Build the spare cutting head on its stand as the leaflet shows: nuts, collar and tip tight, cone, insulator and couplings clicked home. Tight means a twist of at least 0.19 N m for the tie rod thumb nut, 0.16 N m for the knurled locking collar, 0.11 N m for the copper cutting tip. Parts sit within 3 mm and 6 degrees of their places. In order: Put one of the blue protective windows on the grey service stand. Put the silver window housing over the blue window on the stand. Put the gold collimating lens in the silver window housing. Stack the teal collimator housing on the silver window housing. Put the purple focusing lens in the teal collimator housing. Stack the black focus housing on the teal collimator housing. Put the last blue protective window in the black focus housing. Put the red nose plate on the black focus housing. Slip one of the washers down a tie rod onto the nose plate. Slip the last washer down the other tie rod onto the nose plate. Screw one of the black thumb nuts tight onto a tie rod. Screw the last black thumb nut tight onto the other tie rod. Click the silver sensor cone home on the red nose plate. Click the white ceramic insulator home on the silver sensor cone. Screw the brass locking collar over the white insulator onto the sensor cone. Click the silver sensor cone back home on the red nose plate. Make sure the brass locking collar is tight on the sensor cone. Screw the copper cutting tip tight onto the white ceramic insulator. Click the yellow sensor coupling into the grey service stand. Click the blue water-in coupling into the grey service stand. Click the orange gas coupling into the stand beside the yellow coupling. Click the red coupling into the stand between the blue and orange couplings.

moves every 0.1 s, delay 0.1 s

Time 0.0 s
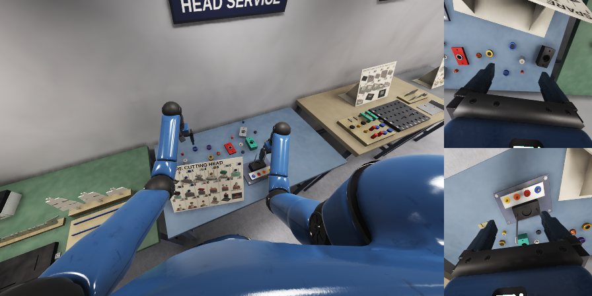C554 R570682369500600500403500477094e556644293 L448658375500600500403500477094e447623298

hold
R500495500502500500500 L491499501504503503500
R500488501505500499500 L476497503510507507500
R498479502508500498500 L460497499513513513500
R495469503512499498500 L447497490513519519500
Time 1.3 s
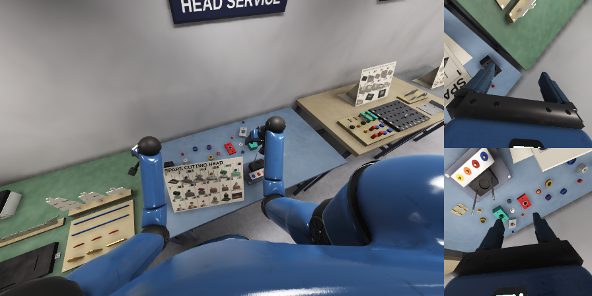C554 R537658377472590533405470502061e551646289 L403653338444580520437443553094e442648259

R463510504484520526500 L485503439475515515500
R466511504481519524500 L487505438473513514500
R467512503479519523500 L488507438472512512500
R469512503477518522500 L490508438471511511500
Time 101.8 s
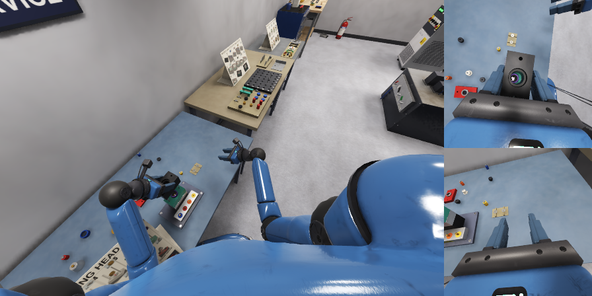C554 R500678372426554540548500588044e549651269 L441650317527582551588501452056e446652228

L500505499
L500504499
L500502499
hold
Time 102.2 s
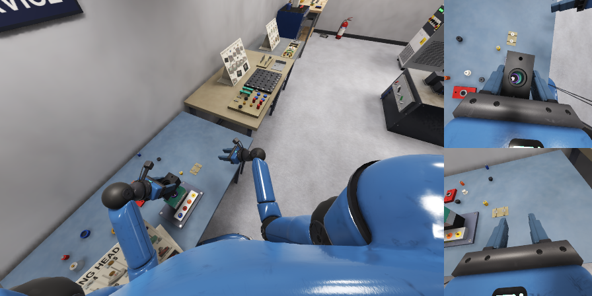C554 R500678372426554540548500588044e549651269 L441653317527582551588501452056e447652226

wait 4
L501497499
hold
L500497499
hold
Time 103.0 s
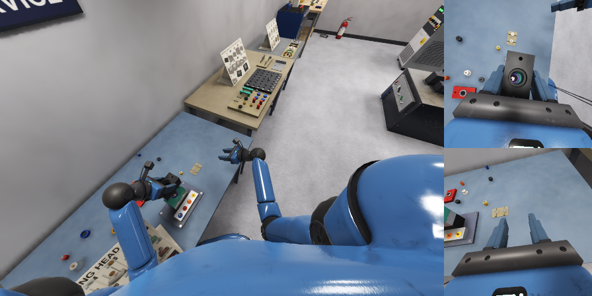C554 R500678372426554540548500588044e549651269 L441652317527582551588501452056e447652226

hold
L500509499
L500521499
L500526499
L500526499
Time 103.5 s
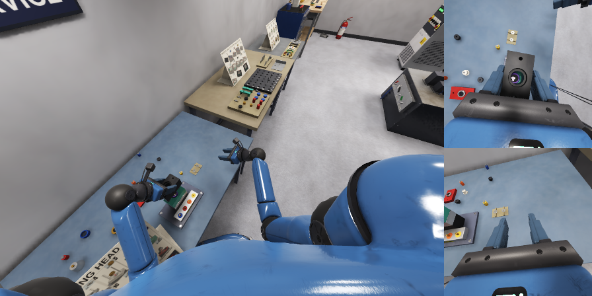C554 R500678372426554540548500588044e549651269 L441659317527582551588501452056e448651221

L501525498
L501520499
L500513499
L500509499500500500510
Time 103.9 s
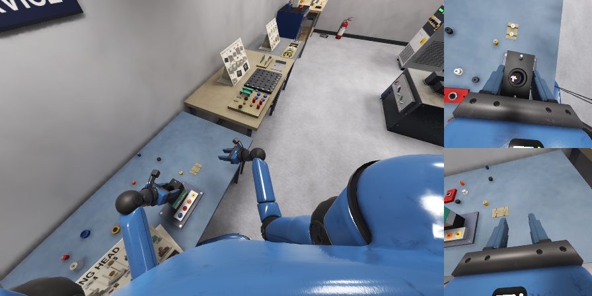C554 R500678372426554540548500588044e549651269 L442670317527582551588501452056e450651216

L500504499500499500508
hold
hold
hold
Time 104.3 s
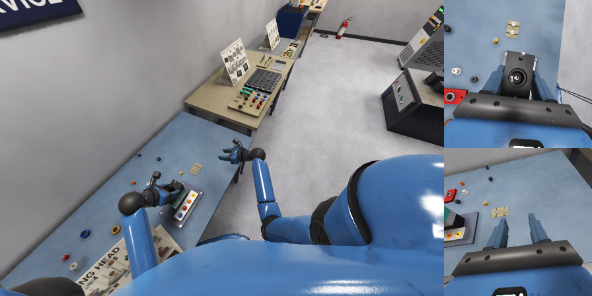C554 R500678372426554540548500588044e549651269 L441672317527582551588501452066e450651216

hold
hold
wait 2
R503492502 L498485496
R507485505499500499500 L496469493501500499500
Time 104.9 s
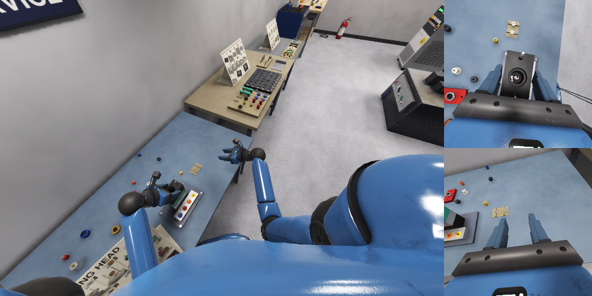C554 R500677372426554540548500588044e549651270 L441671317527582551588501452064e450651216

R516486513499500498500 L496455500504500497500
R527491521499500497507 L497446510508500496500
R538500529498500496500 L498442521511501494500
R545509536497500494516 L500443530512501493500
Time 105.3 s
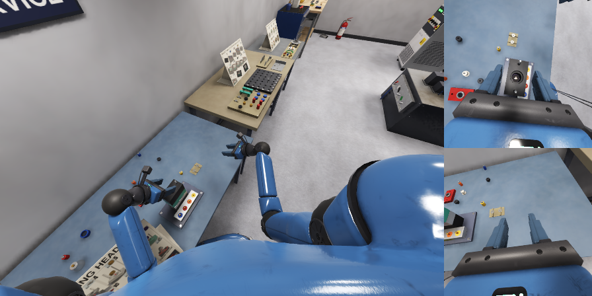C553 R510672380428557539548499588044e551649280 L440650319531575558588501453064e447652228

R547516538496500493500 L501446535513500493500
R546519536496500493500 L502451536512500493500
R542521531497501494500 L502468531509500494500
R537522527498501495500 L501485523506500496500
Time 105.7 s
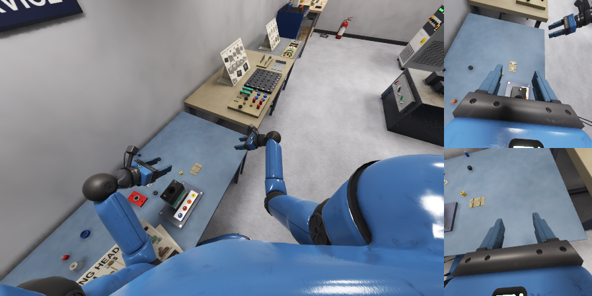C554 R530680395434566535547500588060e557642297 L440627333538560570588500452064e439651244

R529521521498500496500 L500495511
R520519514499500497500
R511515507499501497500
R505511503
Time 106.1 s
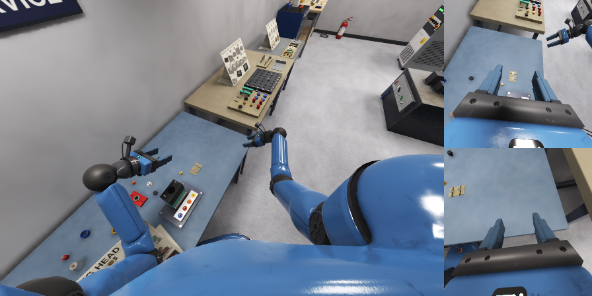C554 R542690404437570533548501588060e561636307 L440625338540557572588500452064e438651246

R501506502
R500503501
hold
hold
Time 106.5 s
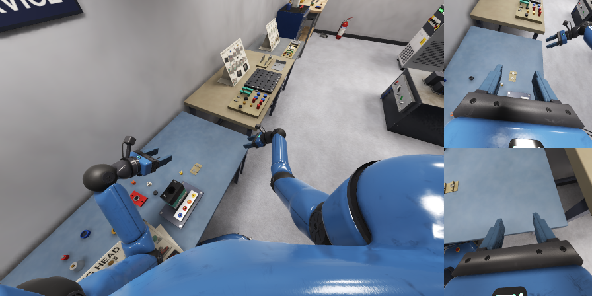C554 R542692404438571534548500588060e561635308 L440625338540557572588500452064e439651246

hold
hold
B500500503
B500500509
B500499516
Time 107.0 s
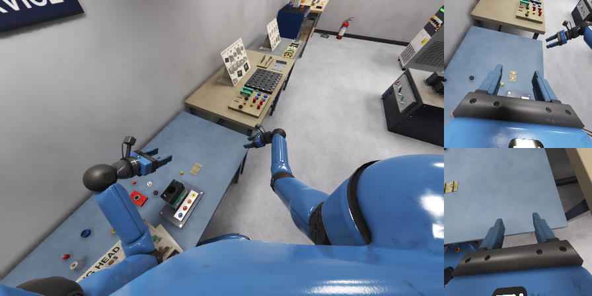C554 R542692404438571534548500588060e561635308 L440625338540557572588500452064e438651246

B500499523
B500499530
B500498536
B500498541
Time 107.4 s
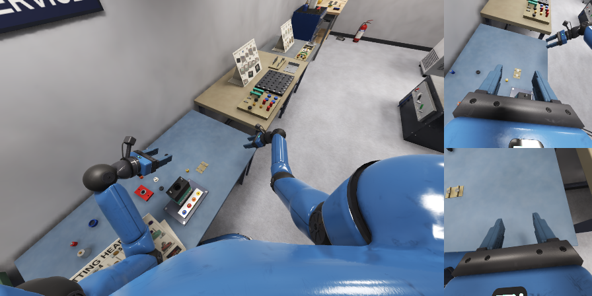C554 R542692404438571534548500588060e561635308 L440625338540557572588500452064e439651246

B500498547
B501498553
B501497558
B500497562
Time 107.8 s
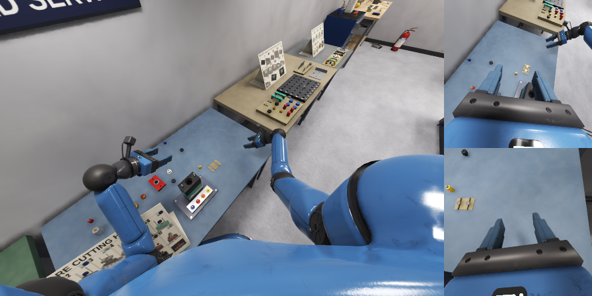C554 R542692404438571534548500588060e561635308 L440625338540557572588500452064e438651246

B500497566
B501497571
R500499499 B500497574
B500497576
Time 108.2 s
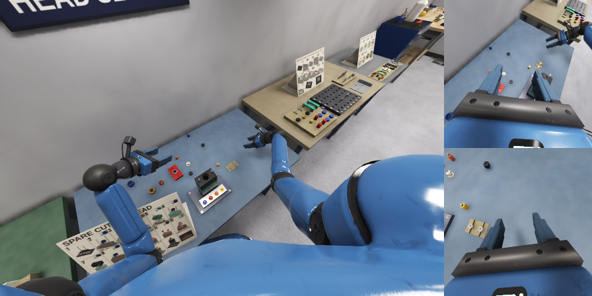C554 R542692404438571534548500588060e561635308 L440625338540557572588500452064e438651246

B501496578
B501496581
B500496582
B500497582
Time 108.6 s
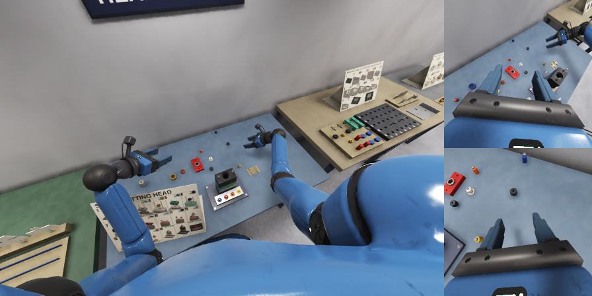C554 R542692404438571534548500588060e561635308 L440625338540557572588499452064e438651245

B501497583
B501496582
B500496580
B500497579
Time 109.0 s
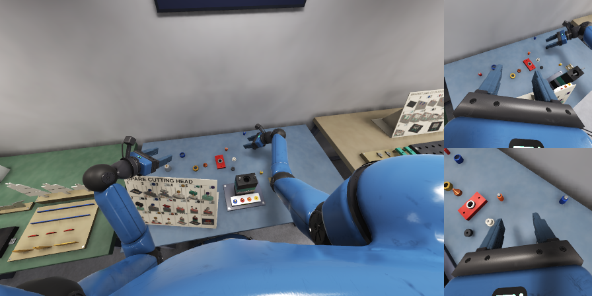C554 R542692404438571534548500588060e562635308 L440625338540557572588499452064e439651245

B501497577
B501496575
B500496571
B500497568
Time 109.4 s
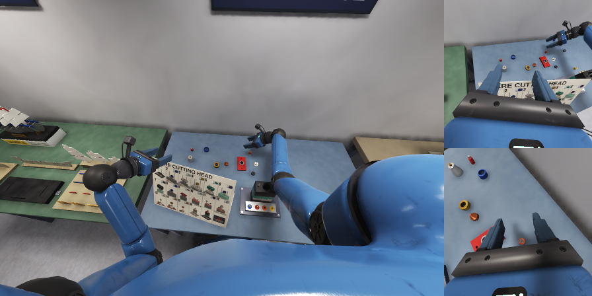C554 R542692404438571534548500588060e562635308 L440625338540557572588499452064e439651246

B500498564
B500498559
B500497553
B501497549
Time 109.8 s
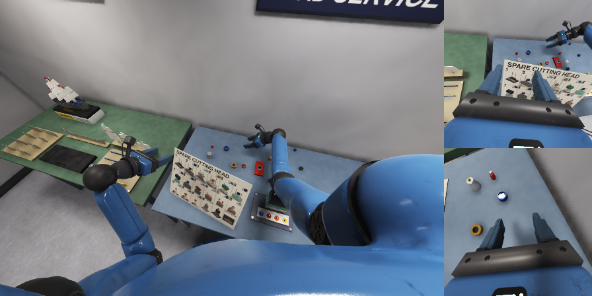C554 R542692404438571534548500588060e562635308 L440625338540557572588499452064e439651246

B501498544
B500499537
B500499531
B500499525
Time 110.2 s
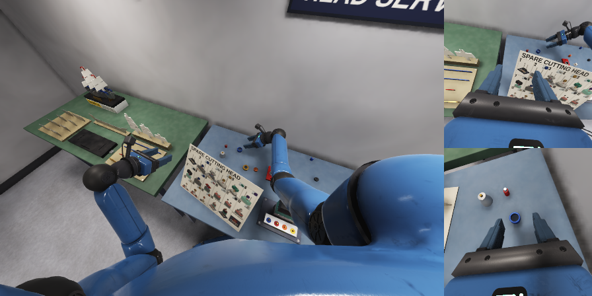C554 R542692404438571534548500588060e561635308 L440625338540557572588499452064e439651245

B500499518
B500499511
hold
hold
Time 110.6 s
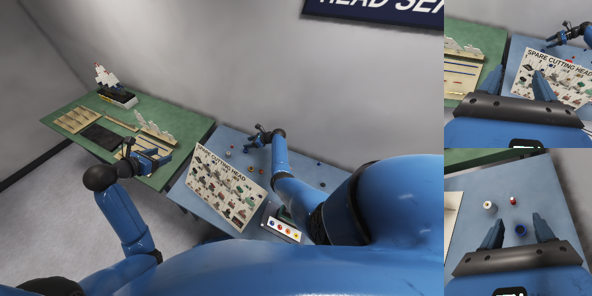C554 R542692404438571534548500588060e561635308 L440625338540557572588500452064e439651246

hold
hold
hold
R499503499
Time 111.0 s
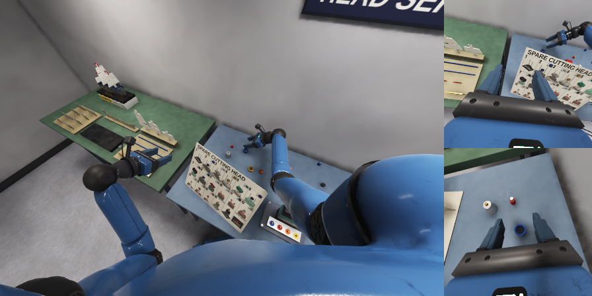C554 R542692404438571534548500588060e561635308 L440625338540557572588500452064e439651246

R499507499
R498510500
R498511500
R499512499500499500500
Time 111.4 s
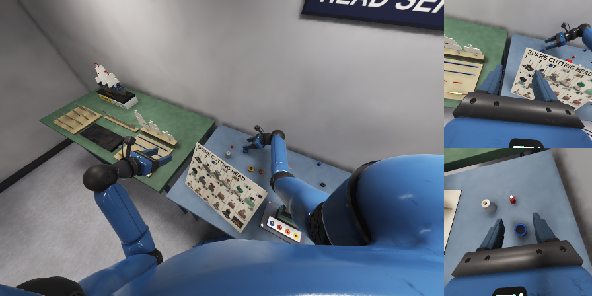C554 R541696404438571534548500588060e561635309 L440625338540557572588500452064e438651246

R499511499
R499507499
hold
R500500500
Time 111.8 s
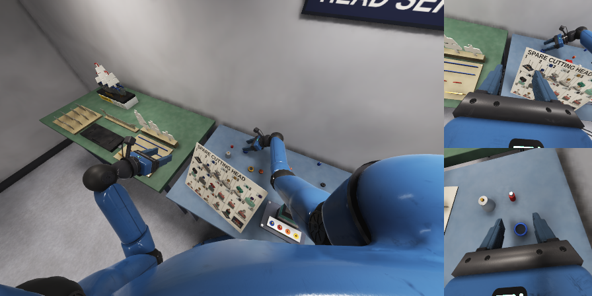C554 R541699404438571533547500588060e561634310 L440625338540557572588500452064e439651246

hold
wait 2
R500510499
R500519499
R500520500
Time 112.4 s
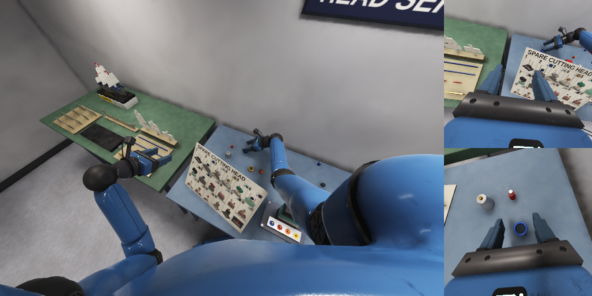C554 R541704404438571533547500588060e562632312 L440625338540557572588500452064e439651246

R500517501501500500460
R500512500501500499460
R500506500500500500460
R500502500500500500500
